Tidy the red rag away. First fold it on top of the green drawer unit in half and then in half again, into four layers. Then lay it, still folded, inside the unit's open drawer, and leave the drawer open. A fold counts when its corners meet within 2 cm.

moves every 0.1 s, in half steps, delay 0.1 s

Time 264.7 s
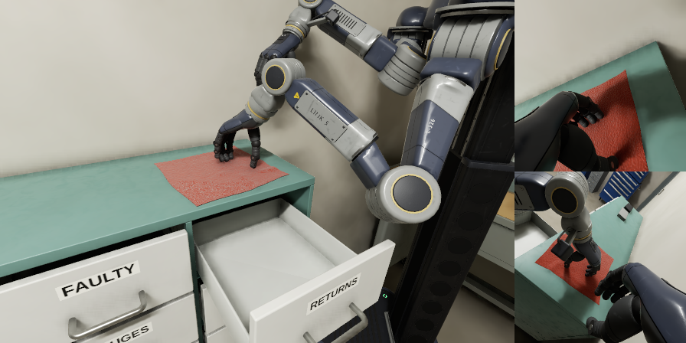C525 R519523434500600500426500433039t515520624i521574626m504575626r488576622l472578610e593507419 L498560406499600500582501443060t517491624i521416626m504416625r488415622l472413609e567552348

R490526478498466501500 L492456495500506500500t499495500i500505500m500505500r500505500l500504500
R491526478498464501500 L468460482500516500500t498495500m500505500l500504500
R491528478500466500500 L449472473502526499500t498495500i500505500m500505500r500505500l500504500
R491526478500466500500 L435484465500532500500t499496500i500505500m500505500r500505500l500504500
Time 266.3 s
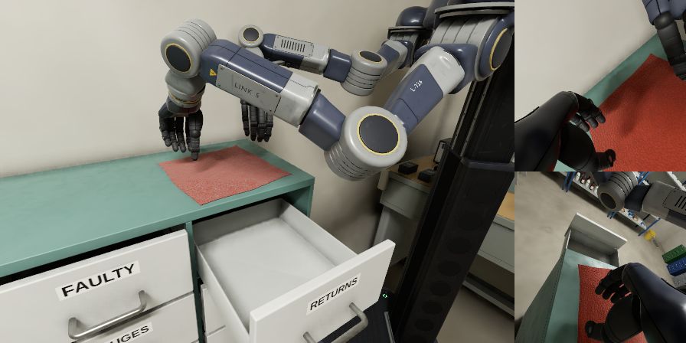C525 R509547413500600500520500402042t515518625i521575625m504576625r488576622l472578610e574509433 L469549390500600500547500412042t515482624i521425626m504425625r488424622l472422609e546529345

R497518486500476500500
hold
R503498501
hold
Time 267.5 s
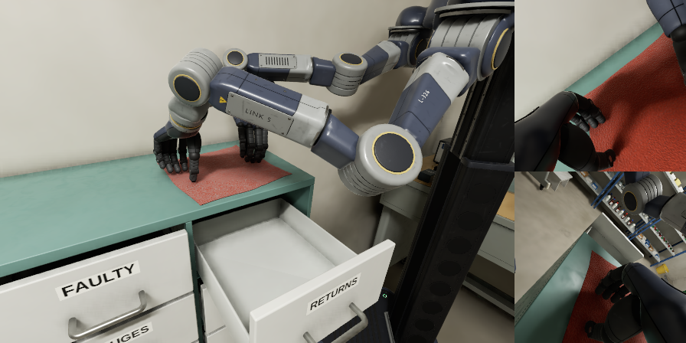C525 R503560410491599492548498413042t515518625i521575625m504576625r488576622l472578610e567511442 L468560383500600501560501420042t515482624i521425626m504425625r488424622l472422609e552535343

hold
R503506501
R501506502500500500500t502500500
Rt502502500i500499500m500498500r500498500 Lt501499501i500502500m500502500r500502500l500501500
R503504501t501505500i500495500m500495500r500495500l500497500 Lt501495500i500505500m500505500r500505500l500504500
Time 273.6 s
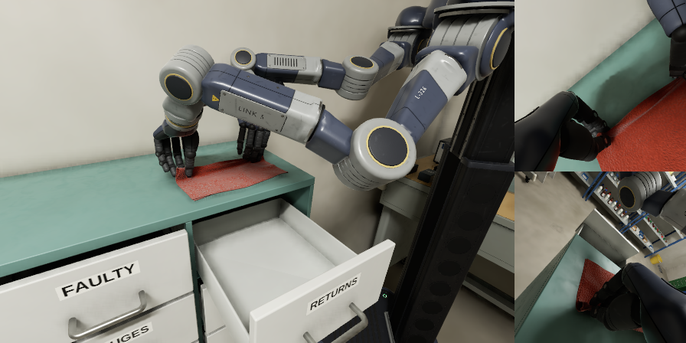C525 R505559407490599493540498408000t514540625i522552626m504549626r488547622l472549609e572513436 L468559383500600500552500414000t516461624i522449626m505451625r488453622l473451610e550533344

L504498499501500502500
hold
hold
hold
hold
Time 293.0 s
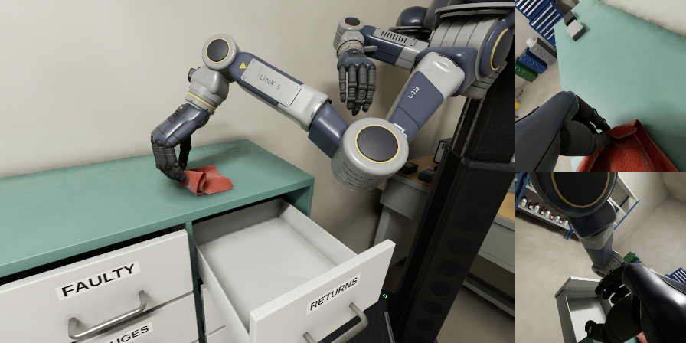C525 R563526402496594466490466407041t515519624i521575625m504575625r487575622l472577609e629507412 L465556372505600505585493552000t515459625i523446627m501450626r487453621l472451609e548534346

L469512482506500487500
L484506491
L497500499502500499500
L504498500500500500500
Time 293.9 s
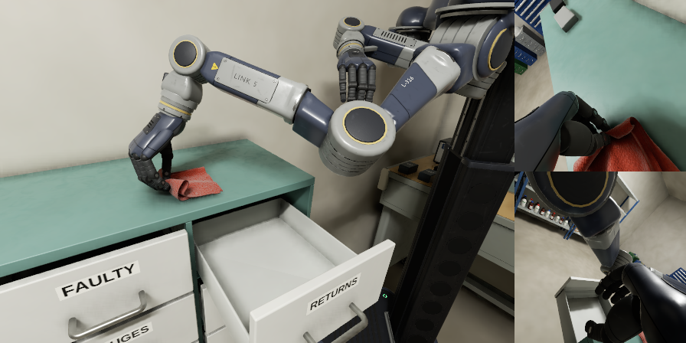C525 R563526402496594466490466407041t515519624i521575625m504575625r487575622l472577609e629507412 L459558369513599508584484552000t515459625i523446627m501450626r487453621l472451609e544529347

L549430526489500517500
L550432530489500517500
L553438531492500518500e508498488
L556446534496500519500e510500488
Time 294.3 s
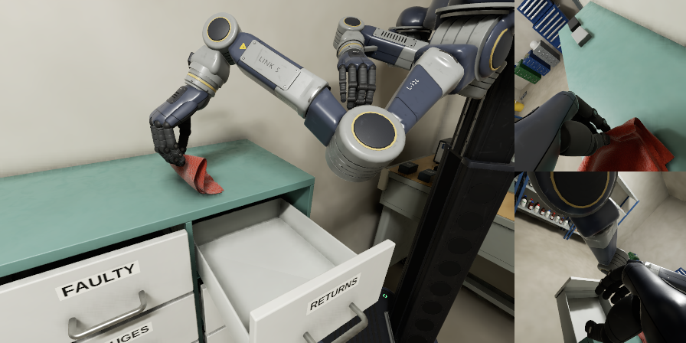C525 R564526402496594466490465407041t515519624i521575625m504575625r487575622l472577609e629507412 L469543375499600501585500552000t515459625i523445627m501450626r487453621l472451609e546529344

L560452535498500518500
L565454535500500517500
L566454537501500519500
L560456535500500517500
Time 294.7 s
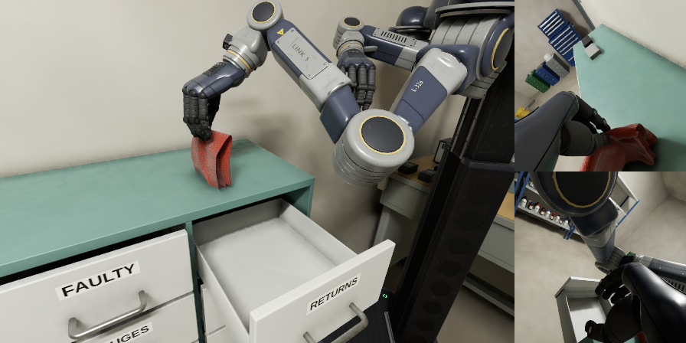C525 R563526402496594466490466407041t515519624i521575625m504575625r487575622l472577609e629507412 L479534381487599500585511552000t515458625i523445627m501450626r487453621l472451609e548530343

L539474524500500511500
L514490509
hold
hold
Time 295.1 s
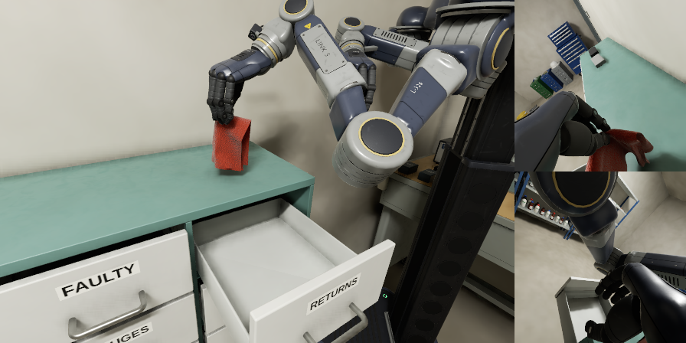C525 R563526402496594466490465407041t515519624i521575625m504575625r487575622l472577609e629507412 L487529386478598500583519552000t515458625i523445627m501450626r487453621l472451609e548531344

hold
hold
hold
hold
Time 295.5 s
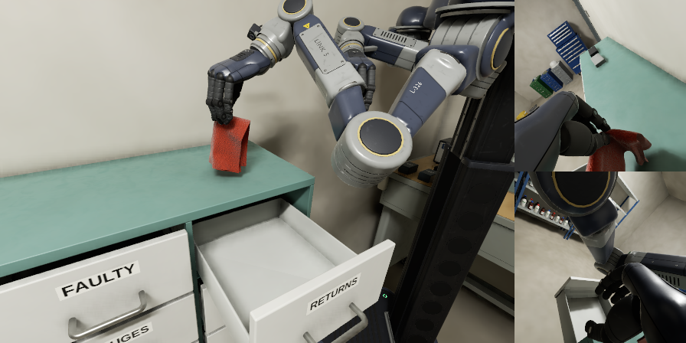C525 R563526402496594466490466407041t515519624i521575625m504575625r487575622l472577609e629507412 L487529386478598500583519552000t515458625i523445627m501450626r487453621l472451609e548531344

L498504501493514498500
L493512498489528498500e519500476
L486520492487532499500
L480524486487528499500
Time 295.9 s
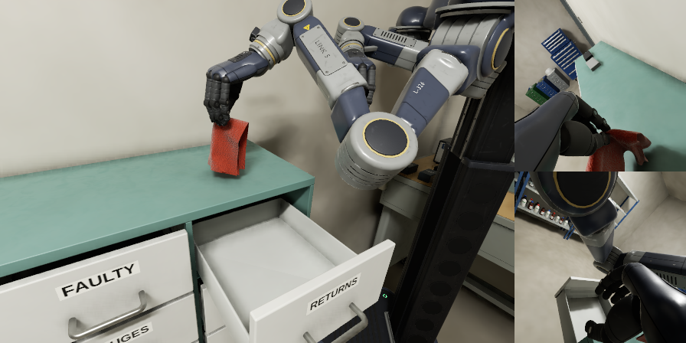C525 R563526402496594466490466407041t515519624i521575625m504575625r487575622l472577609e629507412 L486531385479598497590520539000t515458625i523445627m501450626r487453621l472451609e551531340

L471532481491518499500
L464540479497508499500
L459542477500502496500
L456540476503500492500
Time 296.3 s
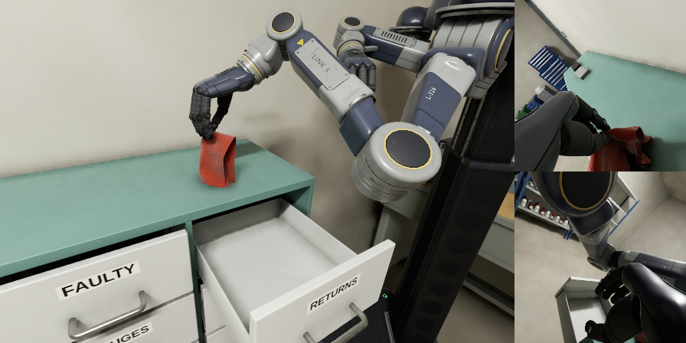C525 R563526402496594466490466407041t515519624i521575625m504575625r487575622l472577609e629507412 L478539381481598494594520527000t516458625i523445627m501450626r487453621l472451609e555534338

L456538474505500490500
L458538473504500488500e494492500
L456534474504500488500e487486501
L456532474503500486500
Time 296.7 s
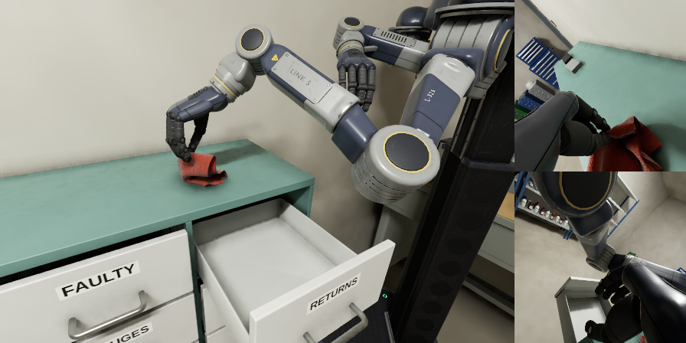C525 R563526402496594466490466407041t515519624i521575625m504575625r487575622l472577609e629507412 L468548375490599497595511528000t516458625i523445627m501450626r487453621l472451609e554533339

L456528474504500483500
L456524474506500483500
L456522474506500483500
L458520473505498481500
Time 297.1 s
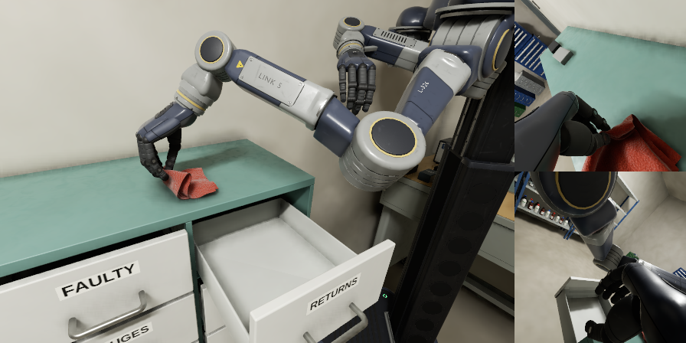C525 R563526402496594466490466407041t515519624i521575625m504575625r487575622l472577609e629507412 L458554369503600501596496528000t516458625i523445627m501450626r487453621l472451609e547528342

L462518478504500483500
L470514484504500488500
L486506491502500493500
L497500497
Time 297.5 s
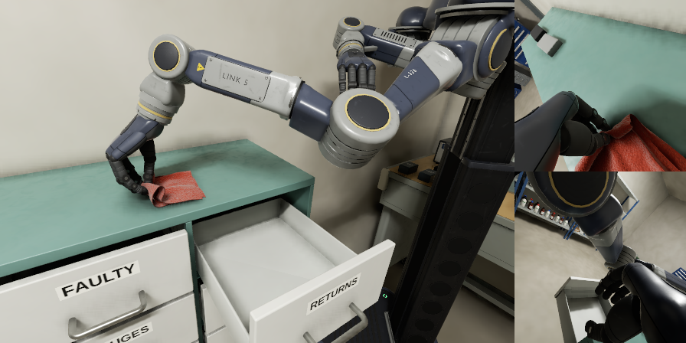C525 R563526402496594466490466407041t515519624i521575625m504575625r487575622l472577609e629507412 L451558364516599505595484527000t516458625i523445627m501450626r487453621l472451609e541522347

hold
hold
L519474510497510510500
L535450519497522520500
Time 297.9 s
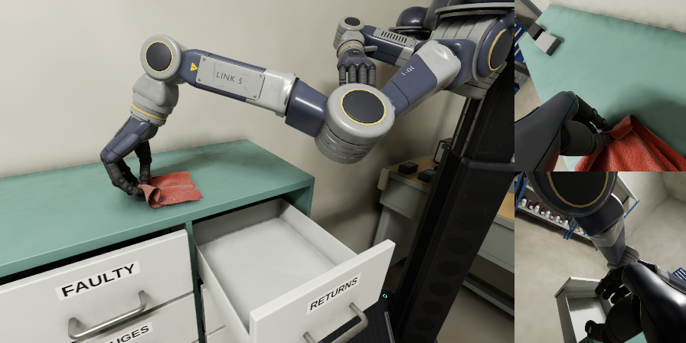C525 R563526402496594466490466407041t515519624i521575625m504575625r487575622l472577609e629507412 L451558364515599504595484527000t516458625i523445627m501450626r487453621l472451609e542523345

L543440522496526523500e540518459
L544440524496526523500e536512465
L549444528499526520500e533514470
L553450531499524515500
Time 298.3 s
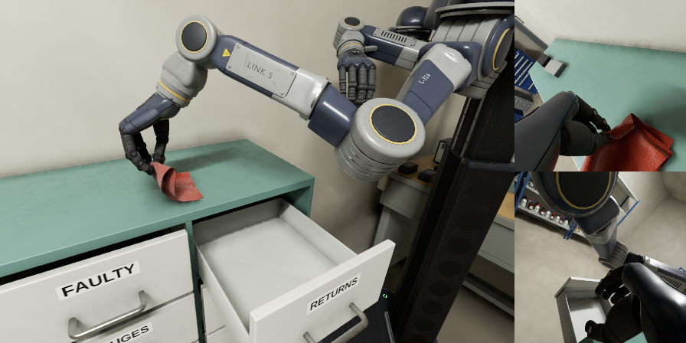C525 R564526401496594466490466407041t515519624i521575625m504575625r487575622l472577609e629507412 L459545369498600500600502508000t516458625i523445627m502450626r487453621l472451609e551527337

L556460534500520511500
L561468536500516506500
L563470536501514504500
L563470536501514504500
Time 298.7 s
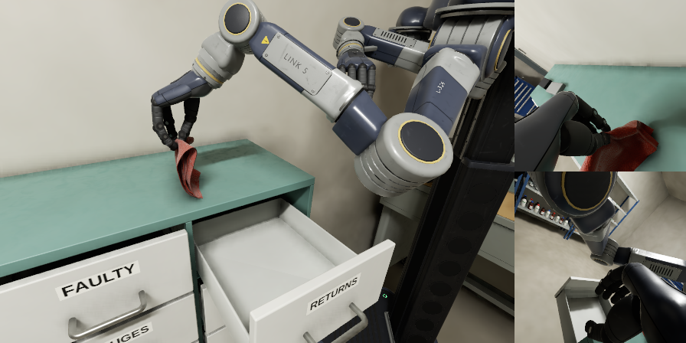C525 R563526402496594466490466407041t515519624i521575625m504575625r487575622l472577609e629507412 L469538375490600500599510495000t516458625i523445627m502450626r487453621l472451609e555530335

L561470536501516504500
L559472537501516502500e512500491
L553482531499516503500e512500491
L539494524499514503500e513506495
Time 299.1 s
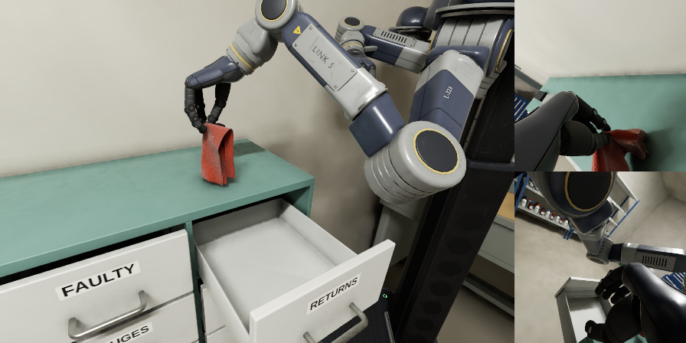C525 R563526402496594466490465407041t515519624i521575625m504575625r487575622l472577609e629507412 L483531384487599502597513482000t516458625i523445627m502450626r487453621l472451609e559531333

L511514506499508498500
L481528490500504496500
L467534481500502496500
L464536479500500496500
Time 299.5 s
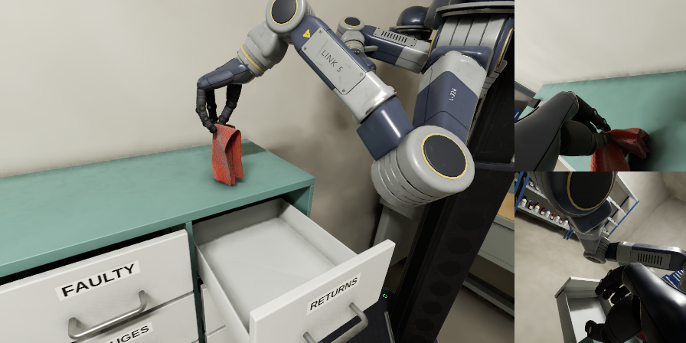C525 R563526402496594466490465407041t515519624i521575625m504575625r487575622l472577609e629507412 L483535384488599503596512476000t516458625i523445627m502450626r487453621l472451609e561534333

L462536478498500494500
L459536477497500493500
L459536477497500493500
L458536475497498493500
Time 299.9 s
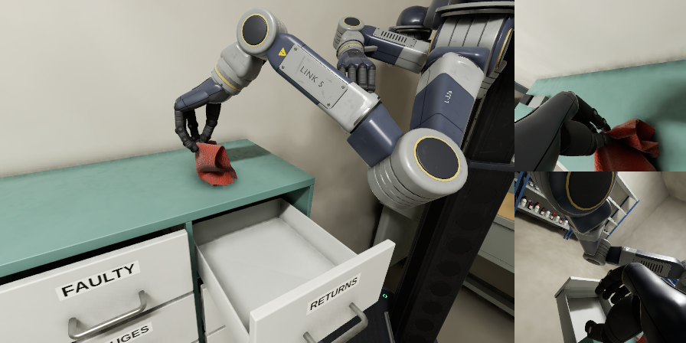C525 R563526402496594466490466407041t515519624i521575625m504575625r487575622l472577609e629507412 L474544378494600502597506476000t516458625i523445627m502450626r487453621l472451609e559534335

L458534475499494492500
L458532475500488489500e477484507
L458528475502482489500
L458522475504476488500
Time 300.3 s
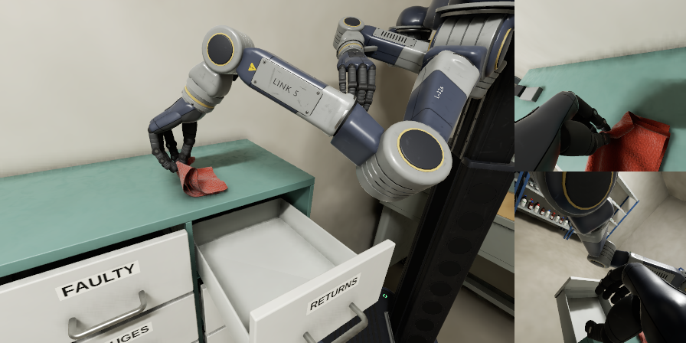C525 R563526402496594466490466407041t515519624i521575625m504575625r487575622l472577609e629507412 L466551373501600501598499481000t516458625i523445627m502450626r487453621l472451609e555531336

L458520475504472488500
L461520476504470488500
L466516479505472490500
L472512483503478492500
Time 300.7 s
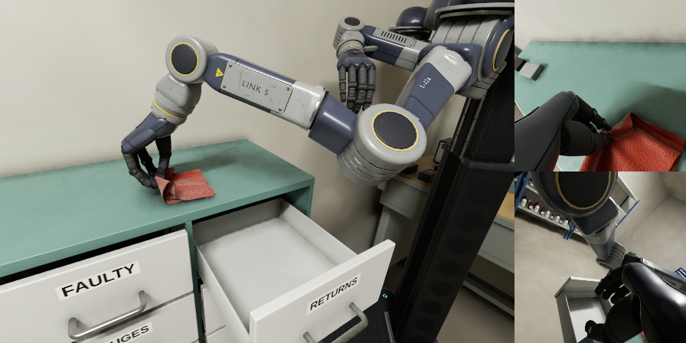C525 R563526402496594466490466407041t515519624i521575625m504575625r487575622l472577609e629507412 L456557367512599507599488503000t516458625i523445627m502450626r487453621l472451609e546526342

L486506491500488496500
hold
hold
hold
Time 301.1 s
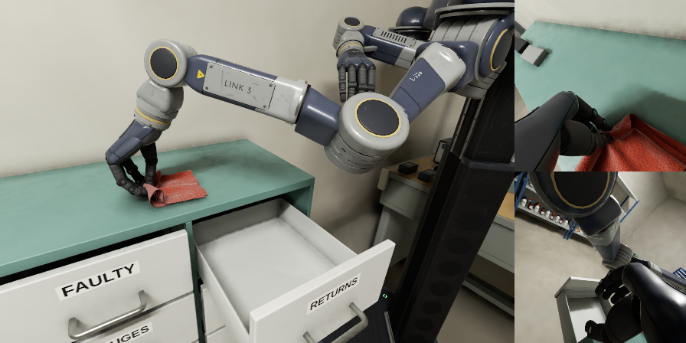C525 R563526402496594466490466407041t515519624i521575625m504575625r487575622l472577609e629507412 L453559365514599509598485510000t516458625i523445627m502450626r487453621l472451609e545524343

L503498501t504463481
Lt502475489i497514494m503504497r499494501l499494501
Lt500499497i498498498m502490500r499486502l498486502
Lt499517499i499486499m501483500r500476502l500480501
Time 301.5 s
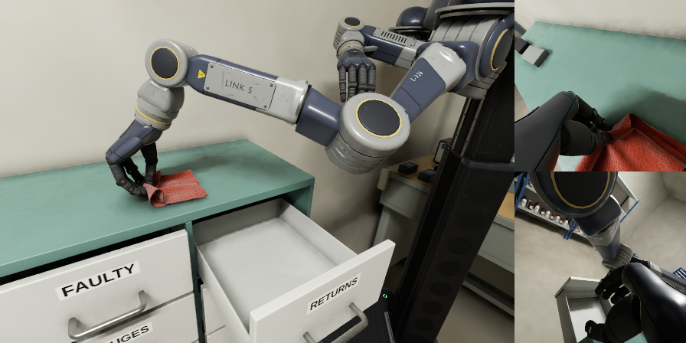C525 R563526402496594466490466407041t515519624i521575625m504575625r487575622l472577609e629507412 L453559365514599509598485510000t516457625i522443627m503447626r487448622l471446610e545524343

Lt499522500i499485499m501486500r500483500
Lt500522500i500486499m501486499r501490499l501492499
Lt500509500i500495499m501493499r501496499l501494499
Lt500501500m500496500
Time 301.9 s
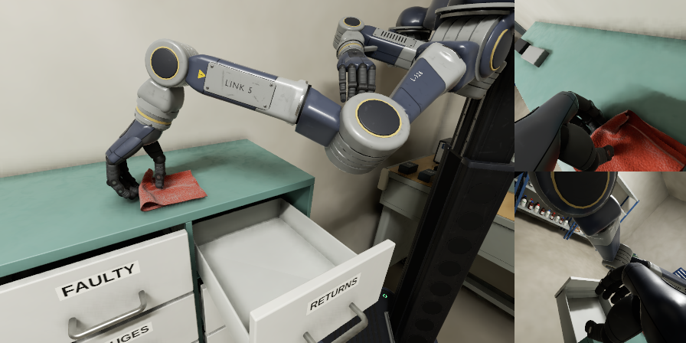C525 R563526402496594466490466407041t515519624i521575625m504575625r487575622l472577609e629507412 L453559365514599509598485510034t515479624i521429625m504430625r487430622l472430610e545524343

L503494501i500501500
L500478500499494503500
L497460499497488503500m500501500
L500460500495478504500
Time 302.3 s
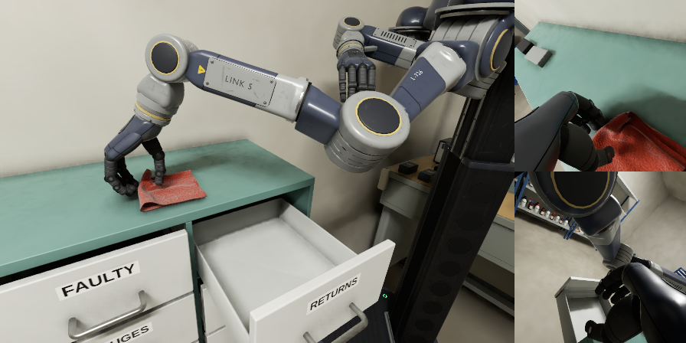C525 R563526401496594466490466407041t515519624i521575625m504575625r487575622l472577609e629507412 L452554365512599508598487515033t515477624i521430625m504429625r488429622l472427609e544523343

L503472503492470507500e497490499
L503480503490466508500e499490498
L503484503492466507500e495494504
L504486505492468507500
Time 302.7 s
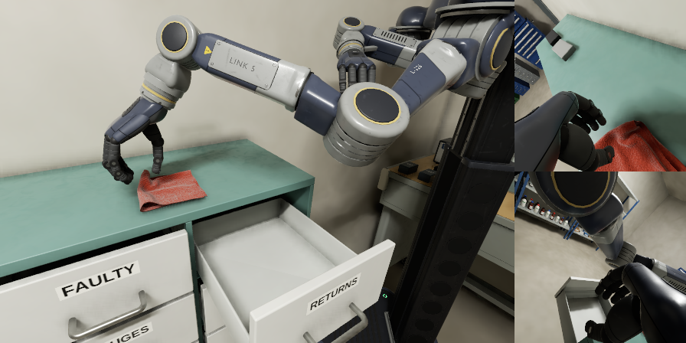C525 R563526402496594466490466407041t515519624i521575625m504575625r487575622l472577609e629507412 L452550365506600505593493536032t515477624i521430625m504430625r488429622l472427609e543521343

L505486502492470507500
L505490502493480505500
hold
hold
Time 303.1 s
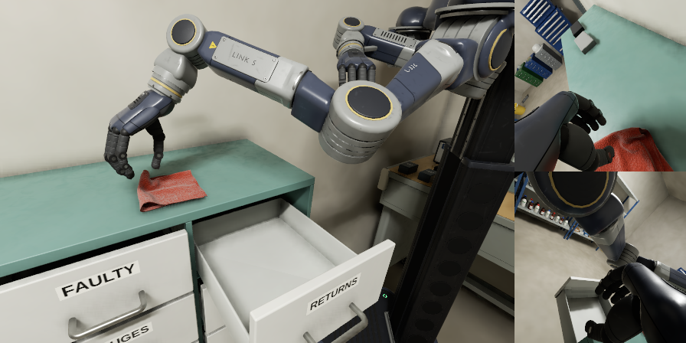C525 R563526402496594466490466407041t515519624i521575625m504575625r487575622l472577609e629507412 L452548365501600501585499552032t515477624i521430625m504430625r488429622l472427609e542521345

L503498501
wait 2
L500524494500498500500
L497548486
L498548488500498500500
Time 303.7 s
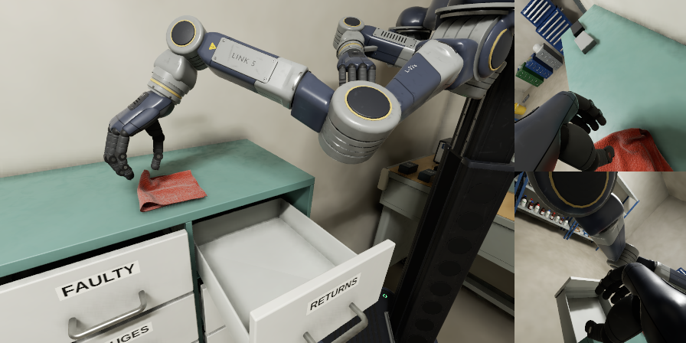C525 R563526402496594466490465407041t515519624i521575625m504575625r487575622l472577609e629507412 L451552364501600501585498553032t515477624i521430625m504430625r488429622l472427609e543523345

L500532496
L504522500
L505516502t500496500i500503500m500504500r500505500l500504500
L505508502t500495500i500504500m500505500r500506500l500505500
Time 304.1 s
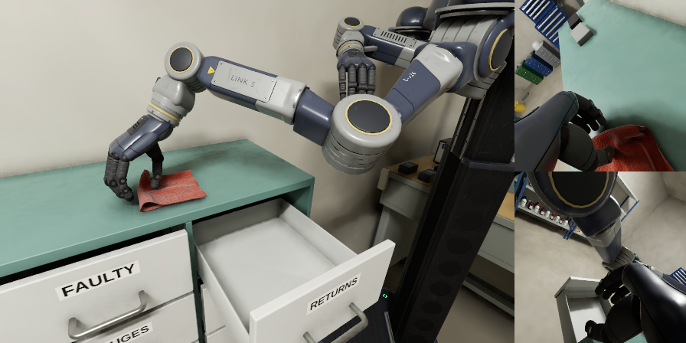C525 R563526401496594466490466407041t515519624i521575625m504575625r487575622l472577609e629507412 L451559362502600501585498553032t515477624i521430625m504430625r488429622l472427609e544526345

L505500502t500495500m500505500r500506500l500505500
L508498503t500495500i500504500m500505500r500506499l500505500
L508498503t500496500i500504500m500505500r500506499l500505500
L508498503t500496500m500505500r500506500l500505500
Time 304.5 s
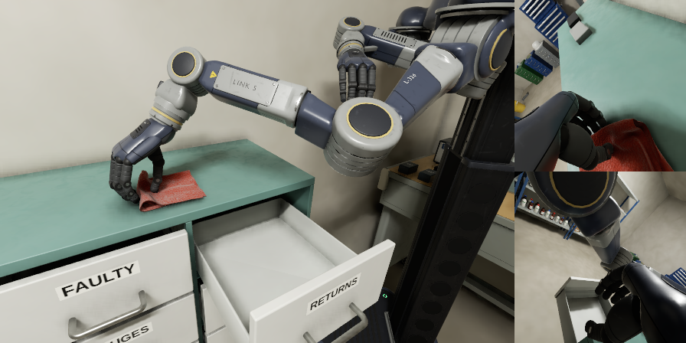C525 R563526402496594466490466407041t515519624i521575625m504575625r487575622l472577609e629507412 L452560363501600501585498553022t515472624i521434625m504435625r488436622l472433609e544527345

L508498505t500496500i500504500m500505500r500505500l500505500
L508498505t500495500i500504500m500505500r500505500l500505500
L506500504t500495500i500504500m500505500r500505500l500505500
L506500504t500495500i500504500m500506500r500505500l500506500
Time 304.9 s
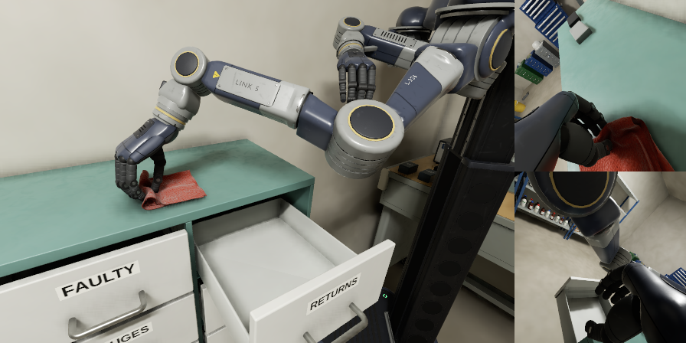C525 R563526402496594466490466407041t515519624i521575625m504575625r487575622l472577609e629507412 L453560363501600501585498553012t515467625i521439625m504441626r488443622l472439609e545527345

L508498505t500495500i500504500m500506500r500505500l501506500
Lt500494500i500504501m500506500r500505500l501506500
Lt500494499i500505500m500506499r500505500l501506500
Lt500493500i500506500m500506499r500505500l500505500
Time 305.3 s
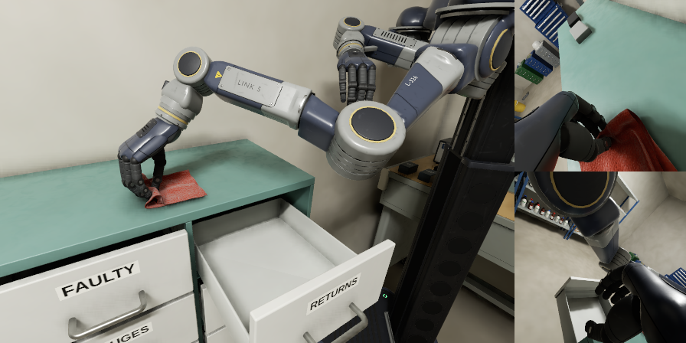C525 R563526402496594466490466407041t515519624i521575625m504575625r487575622l472577609e629507412 L454560364501600501585499553002t515462625i521443626m504448626r488449622l473447609e545528345

L501498502i500508499
L501488502t500497499e497488497
L503476501t500494498
L503456501t501480493i499511496m501507496
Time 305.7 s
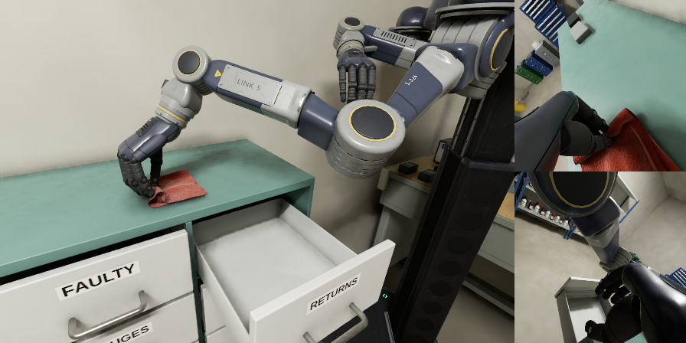C525 R563526402496594466490466407041t515519624i521575625m504575625r487575622l472577609e629507412 L454558364501600501585498553000t515463626i522447627m503450627r488453622l472451609e545526344

L503444503t503466486i498516493m501510495
L503460503t505457479i497521490m502513493
L503484503
L503496501m503512493
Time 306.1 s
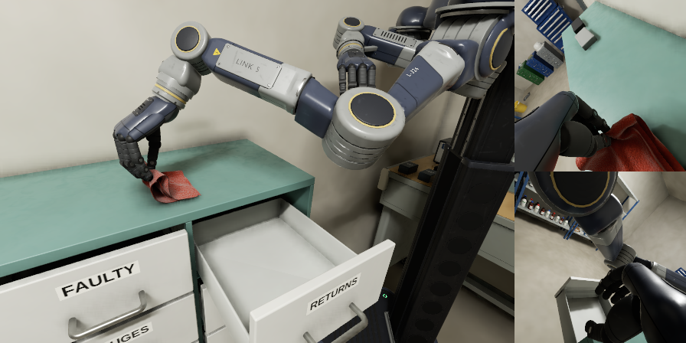C525 R563526402496594466490465407041t515519624i521575625m504575625r487575622l472577609e629507412 L454550364501600501585499553000t516459625i523446627m502451626r488454622l472451609e543522344

Lt504462480
hold
hold
hold
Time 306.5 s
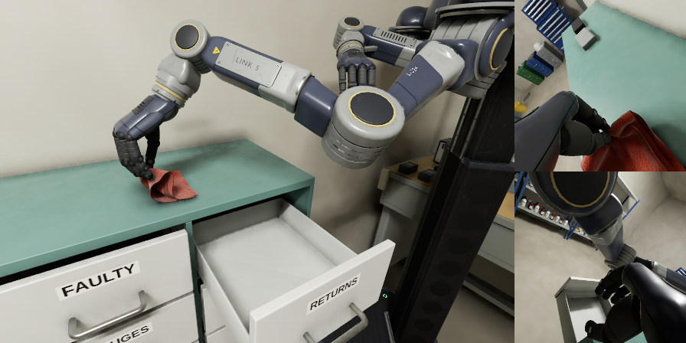C525 R563526402496594466490466407041t515519624i521575625m504575625r487575622l472577609e629507412 L454550364501600501585498553000t517458625i523445627m505450627r488454622l472451609e543522344

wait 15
L507492502
L523466504500512504500
L543438507497524508500e526496462
L558430506495528508500e532494455
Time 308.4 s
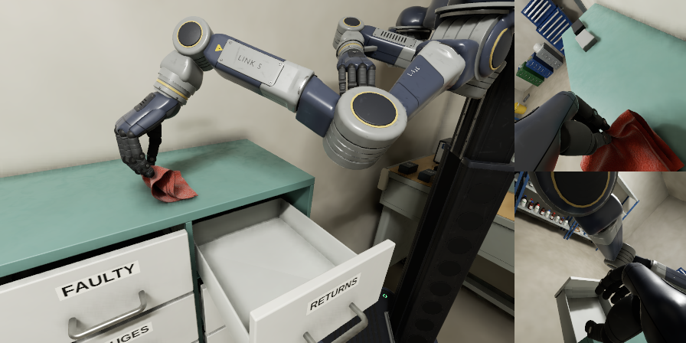C525 R563526402496594466489465407041t515519624i521575625m504575625r487575622l472577609e629507412 L456545364499600500588501548000t517458625i523445627m505450627r488454622l472451609e546522340

L563434503495530508500
L577448498497530508500
L593468490498528507500
L601486485500526506500e580534456
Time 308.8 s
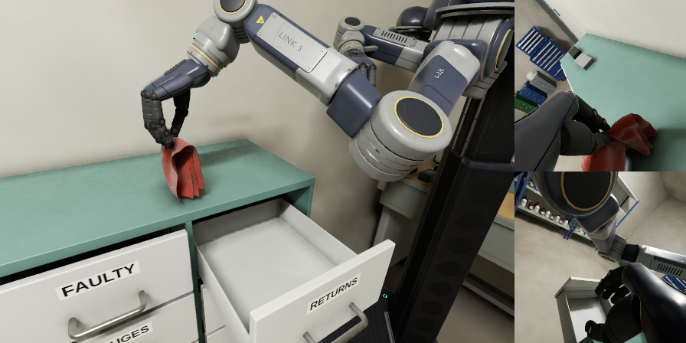C525 R563526402496594466490466407041t515519624i521575625m504575625r487575622l472577609e629507412 L471533364492600498596508528000t518458625i523445627m505450627r488454622l472451609e557525331

L606496481501524504500e588538462
L608502480501522502500e592542471
L608504480499522503500e594548483
L606502481500524504500e600546492
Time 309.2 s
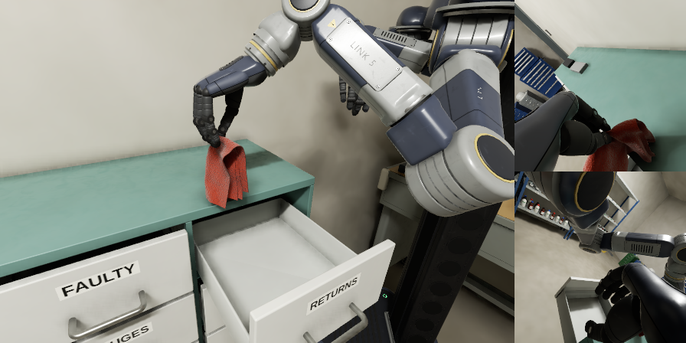C525 R563526401496594466490466407041t515519624i521575625m504575625r487575622l472577609e629507412 L494532360488599499599512511000t518458625i523445627m505450626r488454622l472451609e577534324

L606502481500524504500e603544501
L605504479500522504500e601548517
L604510479501522502500e583566548
L591532486500520500500e557590587
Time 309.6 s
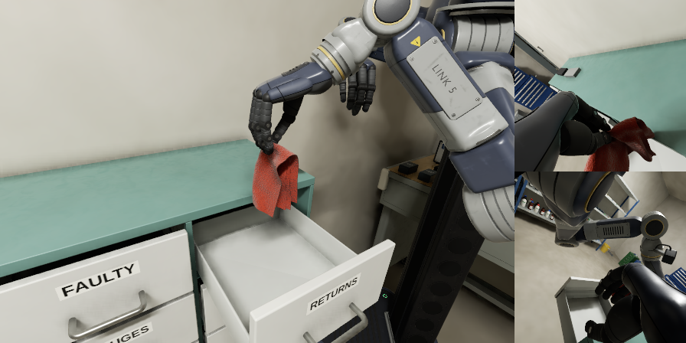C525 R563526402496594466490466407041t515519624i521575625m504575625r487575622l472577609e628507412 L516533355483599501598517494000t518458625i523445627m505451626r488454622l472451609e598547329

L575556495499514498500e537598619
L548578503500508494500e518590641
L528590511499504492500e505574657
L518598514499502492500e500554667
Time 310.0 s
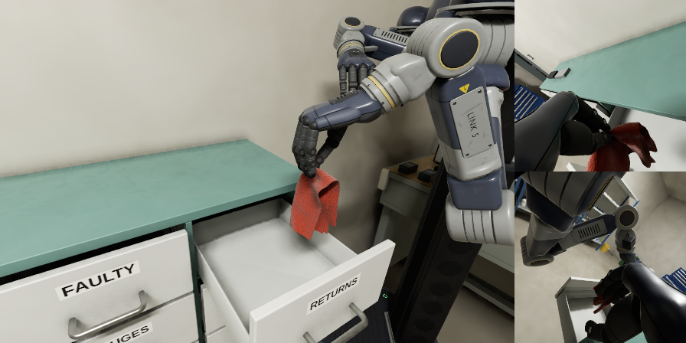C525 R564526402496594466490466407041t515519624i521575625m504575625r487575622l472577609e628507412 L529544354484599502598516486000t518458625i523444627m505451626r488454622l472451609e603562350

L518596512499500492500e503532658
L514590508499500492500
L505584502497500493500
L494572496497500493500
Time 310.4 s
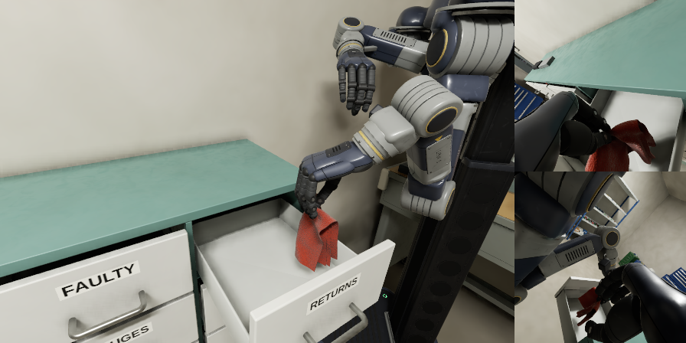C525 R563526402496594466490466407041t515519624i521575625m504575625r487575622l472577609e628507412 L533568356490600502598510485000t518458625i523444627m505451626r488454622l472451609e604570388

L484558491498500494500
L475550484498498494500
L469546482498496494500
L464540479499494496500
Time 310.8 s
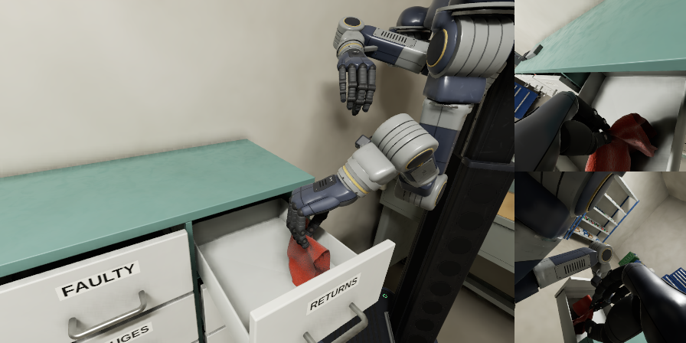C525 R563526401496594466490466407041t515519624i521575625m504575625r487575622l472577609e628507412 L528581353496600501599504486000t518458625i523444627m505451626r488454622l472451609e605570389

L462538480500492496500
L462536478500490496500
L461536476501486497500
L461532476501478497500e487500477
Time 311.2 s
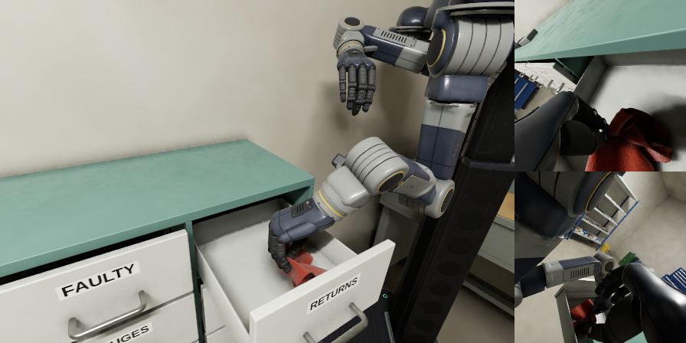C525 R563526402496594466490466407041t515519624i521575625m504575625r487575622l472577609e628507412 L520590348499600501600501492000t518458625i523444627m505451626r488454622l472451609e603570381

L463528476504472499500e486498480
L464522479506470498500
L468520478506468498500
L469516482506470500500
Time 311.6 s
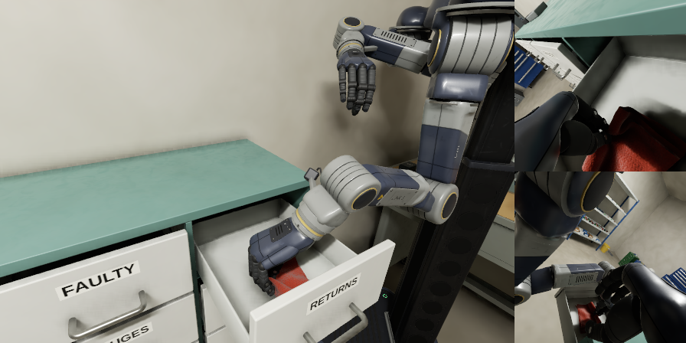C525 R563526402496594466490465407041t515519624i521575625m504575625r487575622l472577609e628507412 L511596343502600505599498513000t518458625i523445627m505451626r488454622l472451609e600570375

L477512485504474500500
L488506492502484499500
hold
L503498501498500501500
